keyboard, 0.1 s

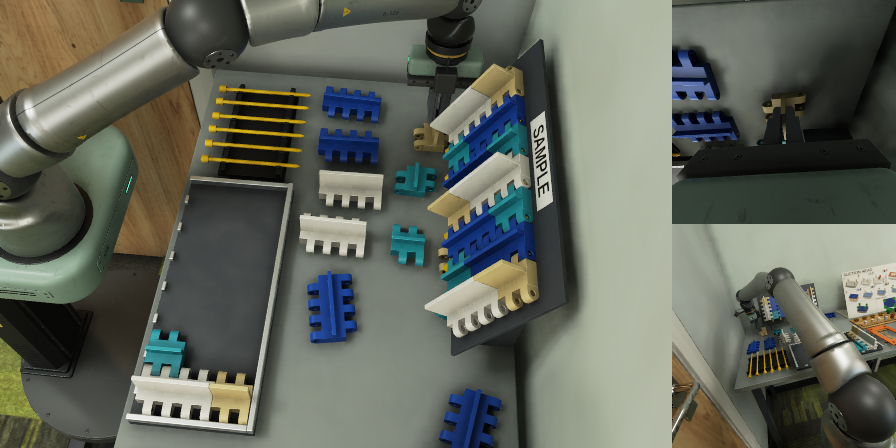R 168 830 739, -1 98 -17, 100 0 -6, 5. Base. Camera 1695, 0 84 54, 100 0 0

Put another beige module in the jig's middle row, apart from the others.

> a4 r7 x5
